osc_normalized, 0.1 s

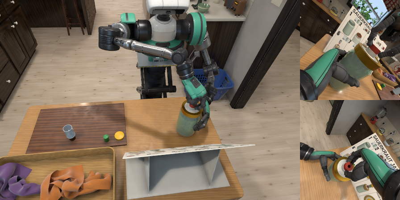R 584 41 197, 0 0 -100, 79 61 0, 28, tips 15 25 125, 25 67 125, 6 68 125, -10 43 56, -22 42 51. L 583 49 90, 28 -94 -20, -96 -28 -1, 93, tips 14 8 124, 20 -101 126, 4 -99 126, -13 -98 123, -28 -94 107. Base. Camera 1069 -250 760, -67 14 -73, 15 99 5

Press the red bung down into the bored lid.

[-0.005, -0.020, 0.055, 0.000, 0.000, 0.000, 0.05, 0.000, -0.039, -0.007, 0.005, 0.047, 0.000, 0.000, 0.047, -0.001, 0.000, 0.006, 0.013, 0.000, 0.000, 0.000, 0.000, 0.000, 0.000, 0.000, 0.000, 0.000, -0.63, 0.000, 0.000, 0.000, 0.000, 0.000, 0.000, 0.000, 0.000, 0.000, 0.000, 0.000, 0.000, 0.000, 0.000, 0.000, 0.000, 0.000, 0.000]
